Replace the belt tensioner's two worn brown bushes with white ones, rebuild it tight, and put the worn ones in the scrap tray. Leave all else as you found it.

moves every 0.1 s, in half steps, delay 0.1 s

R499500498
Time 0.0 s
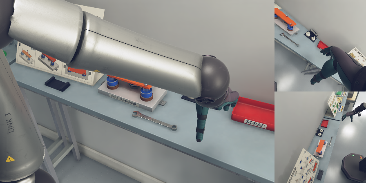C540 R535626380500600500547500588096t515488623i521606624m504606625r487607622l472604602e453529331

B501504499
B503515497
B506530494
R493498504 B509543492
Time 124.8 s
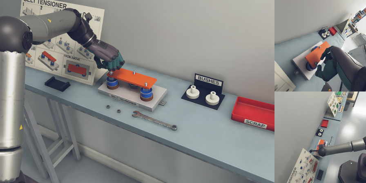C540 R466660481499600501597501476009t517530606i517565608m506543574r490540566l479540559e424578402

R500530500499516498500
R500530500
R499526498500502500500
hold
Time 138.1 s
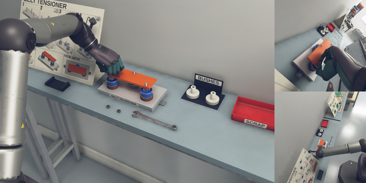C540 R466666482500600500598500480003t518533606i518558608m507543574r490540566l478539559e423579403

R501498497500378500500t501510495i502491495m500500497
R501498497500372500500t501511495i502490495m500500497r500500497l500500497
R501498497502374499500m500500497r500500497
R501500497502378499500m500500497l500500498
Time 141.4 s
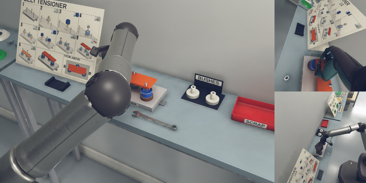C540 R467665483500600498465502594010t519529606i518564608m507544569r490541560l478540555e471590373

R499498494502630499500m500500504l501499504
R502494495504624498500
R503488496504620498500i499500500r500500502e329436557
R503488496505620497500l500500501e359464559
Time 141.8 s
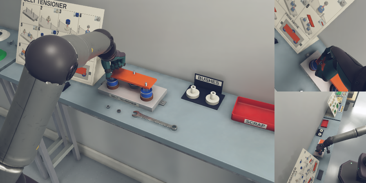C540 R466666483499600497526503597009t518530606i518564607m507544573r490541564l479539559e449575378

R503488496503622496500
R501488497502628495500r500499501
R502490499502632495500m499500501
R500492500500636496500
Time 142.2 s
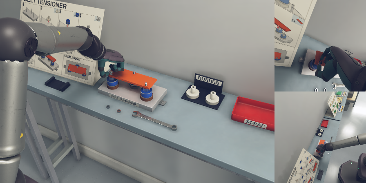C540 R466665482498600499580503560009t518530606i518564607m507544573r490541565l479539560e430571387

R499496498500636496500
R496500497498624496500
R494504497498604496500
R494502497497570499500
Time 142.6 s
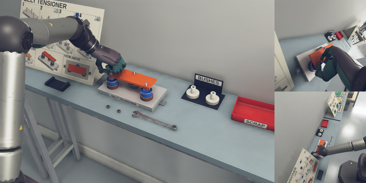C540 R467665482499600501599501484009t518530606i518564607m506544574r490540566l479539560e423580405

R496500497497538499500
hold
hold
R501500497500502500500
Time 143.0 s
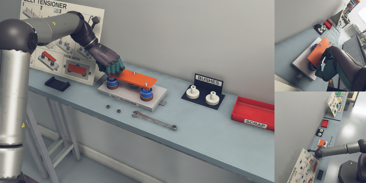C540 R466665482500600500593500462009t518530606i518564607m506544574r490540566l479539560e423583408

hold
hold
R501498497500498500500t500505500i501495500
R501498497500496500500
R501498497500492500500
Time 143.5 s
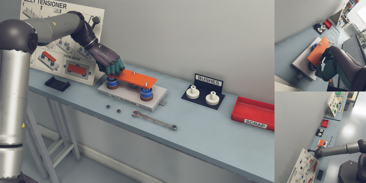C540 R466665482500600500592500462006t518532606i518562608m506544574r490540566l479539560e423583409

R501498497500486500500i500495500
R501498497500468500500t500501500i500495500e507482476
R501498497500446500500t500499499i500499499
R501500497500418500500t500503498i501496497m500500498r500500498l500501498
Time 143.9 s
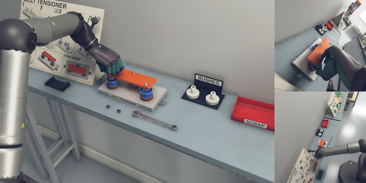C540 R466665482500600499595500468002t518534606i518558608m506544574r490540566l479539560e423582407

R501500497500394500500t501508496i502492495m500500497r500500497l501500497
R501498497503378501500t501509495i502491495l501501497
R501498497503372501500t501511495i502490495m500500497r500500497l501501497
R501500497502374499500m501500497r500500497
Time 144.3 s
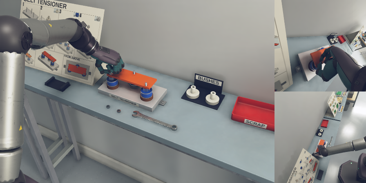C540 R467665483499600499596501528002t518534606i519558607m506544571r491540563l479540556e426573393

R501500497502378499500i501490495m501500497l500500498
R501500497502382499500m500500497r500500497l500500498e590500431
R503502496502386499500
R503502496502384499500m500500497r499501497l500501498
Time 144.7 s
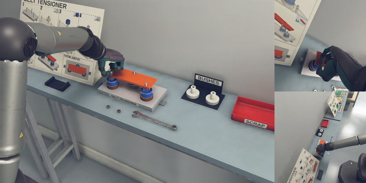C540 R466665483499600499558502582002t517534606i520558607m506544567r491540559l479540554e438572382

R504502498503382501500
R504500498503376501500m500500497l500501498e694612444
R504500500504372503500
R504498500504370503500m500501498r500501499l500501499
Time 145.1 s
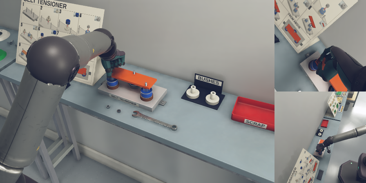C540 R466665483501600498505502600002t517534606i520558607m506544565r490541557l479541552e458580375

R504498500502370504500
R504500500502372504500
R503500501502380504500t502511494r500502499
R502500499502394504500
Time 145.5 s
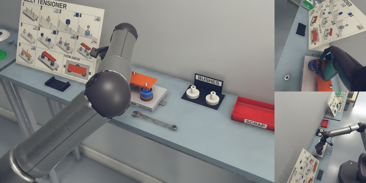C540 R466665483501600499438502579002t518534607i520557608m506545563r490542556l478542551e480602377

R502502499500416504500
R501502497499440503500
hold
hold
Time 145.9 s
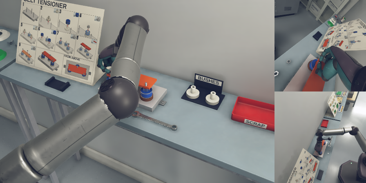C540 R466665483500600500408500539002t519534606i520558608m506545563r490543556l478542551e482614388

hold
hold
hold
R504500498500506500500t500507497i500494497
R504498498500514500500t500501500i500499500
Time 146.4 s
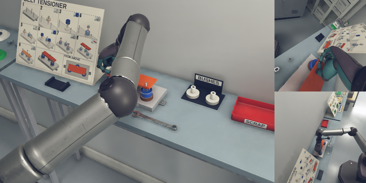C540 R466665483500600500405500532002t519534606i520558608m506545563r490543556l478542551e481615390

R504496498500538500500t500498500i500502500e509482466
R504494498498562501500t500496500i500504500
R503496496498592501500t500494501i500505500
R502496495500614500500t500497500i500504500m500500501r500499501l500500501
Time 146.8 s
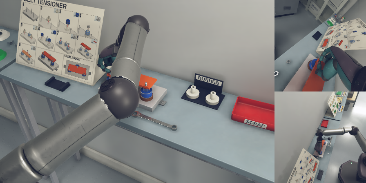C540 R467665483500600500415500552006t519531606i519560608m506545563r490543556l478542551e482610383

R500498496502630499500t499499500i499503500m500499505r500498504l501498503
R499500494502636499500m500498507r500499503l501497504
R499502494503636501500m500499507r500498506l500499503e366352479
R499500494503634501500t499500500i499500500m500500506r500499504l500499502
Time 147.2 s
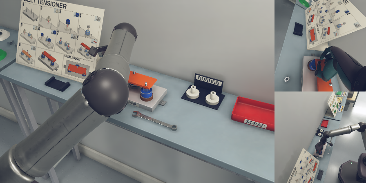C540 R467665483501600499459502591009t518529607i518564608m506543567r490542559l479540554e475595374

R502498495502628499500r500500504l500500502
R500492496504622498500m500500503r500500503
R503488496504620498500l500500502e334442559
R503486496505620497500r500500502e362468560
